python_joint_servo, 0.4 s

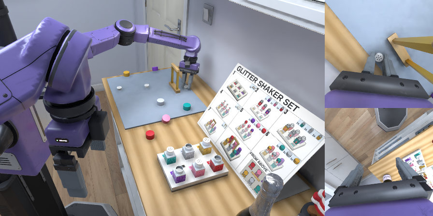R joints 169 65 48 124 -3 -128 98, 334 -261 323, 0 0 -100, 0 100 0, 94. L joints 98 62 59 53 -33 -97 84, 523 550 27, -8 -19 -98, -93 36 0, 24. Torso joints 731. Base. Camera 490 -527 654, -7 81 -59, 100 9 1
right.servo_j([2.944, 1.140, 0.845, 2.164, -0.055, -2.239, 1.704])
right.gripper.move(0.094)
left.servo_j([1.715, 1.080, 1.035, 0.917, -0.568, -1.700, 1.461])
left.gripper.move(0.024)
torso.move(0.731)
base.move(0.000, 0.000, 0.000)

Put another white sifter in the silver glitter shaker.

right.servo_j([2.946, 1.142, 0.844, 2.165, -0.055, -2.241, 1.705])
left.servo_j([1.869, 1.124, 1.016, 0.988, -0.547, -1.844, 1.578])
left.gripper.move(0.000)
